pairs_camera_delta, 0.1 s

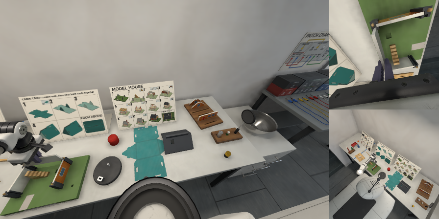R -597 235 519, -27 72 64, 20 69 -70, 5. Base. Camera 650, 0 -71 -70

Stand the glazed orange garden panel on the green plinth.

position x=+0 y=+13 z=+12 grip=-5 | base forward=+0 left=+0 turn_left=+0.0
